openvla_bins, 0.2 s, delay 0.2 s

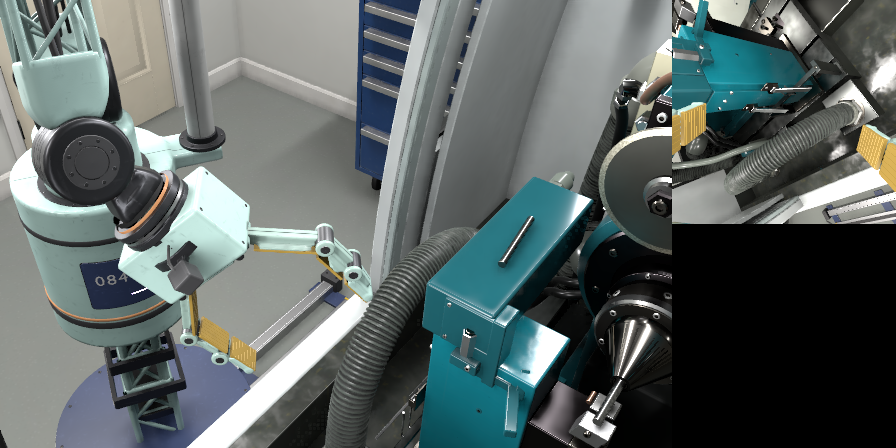R -33 128 875, 64 57 51, -77 52 38, 176. Base. Camera 1777, 0 -77 -63

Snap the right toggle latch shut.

done
